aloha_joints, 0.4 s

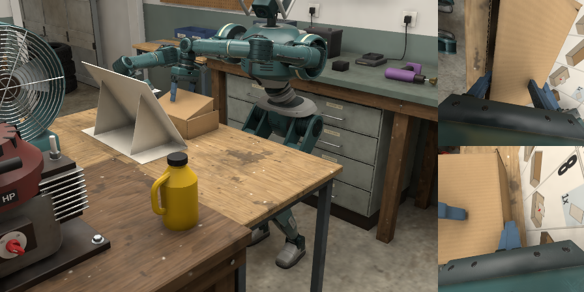R joints 83 21 -73 43 111 -92 -70, 597 -114 67, -16 57 -80, 99 10 -13, 0. L joints 104 0 -95 82 -90 84 -9, 474 -83 100, 26 0 -97, 97 0 26, 76. Torso joints 304. Base. Camera 1565 1236 637, -64 -65 -40, -71 70 -1
[1.813, 0.006, -1.662, 1.426, -1.577, 1.473, -0.153, 0.69, 1.455, 0.364, -1.269, 0.758, 1.940, -1.601, -1.218, 0.00, 0.304, 0.000, 0.000, 0.000]

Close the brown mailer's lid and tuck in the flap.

[1.777, -0.030, -1.616, 1.247, -1.439, 1.561, -0.298, 0.81, 1.470, 0.357, -1.266, 0.725, 1.941, -1.627, -1.233, 0.00, 0.304, 0.000, 0.000, 0.000]
